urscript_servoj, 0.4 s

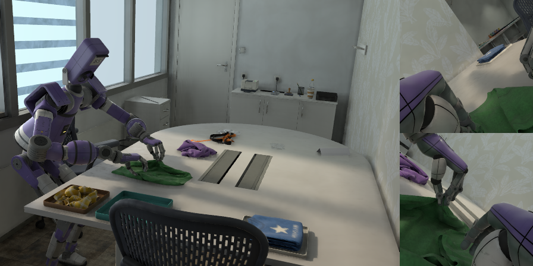R joints 73 57 -62 110 45 -19 17, 552 -112 52, 36 33 -87, 65 59 48, 33, tips 15 23 125, 21 70 125, 4 71 125, -13 70 122. L joints 78 36 -64 111 5 -54 58, 595 30 79, 45 -16 -88, -83 30 -47, 0, tips 13 -36 125, 19 -47 124, 4 -49 126, -13 -47 121. Torso joints 331. Base. Camera 1367 -1882 782, -27 93 -26, 96 29 6
servoj([1.2654, 1.0007, -1.0747, 1.9226, 0.7899, -0.3243, 0.3019]) # right
rq_move(168) # right
set_thumb([0.015, 0.023, 0.125]) # right
set_index([0.021, 0.070, 0.125]) # right
set_middle([0.004, 0.071, 0.125]) # right
set_ring([-0.013, 0.070, 0.122]) # right
servoj([1.3577, 0.6301, -1.1138, 1.9441, 0.0820, -0.9469, 1.0077]) # left
rq_move(255) # left
set_thumb([0.013, -0.036, 0.125]) # left
set_index([0.019, -0.047, 0.124]) # left
set_middle([0.004, -0.049, 0.126]) # left
set_ring([-0.013, -0.047, 0.121]) # left
set_torso([0.331])
set_base([0.000, 0.000, 0.0000])

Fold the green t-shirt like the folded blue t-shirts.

servoj([1.2249, 0.9763, -1.0613, 1.8915, 0.7472, -0.2930, 0.3070]) # right
rq_move(169) # right
set_ring([-0.013, 0.071, 0.122]) # right
servoj([1.3577, 0.6298, -1.1140, 1.9446, 0.0813, -0.9480, 1.0077]) # left
set_thumb([0.017, -0.065, 0.114]) # left
set_index([0.020, -0.035, 0.118]) # left
set_middle([0.005, -0.042, 0.122]) # left
set_ring([-0.013, -0.047, 0.122]) # left
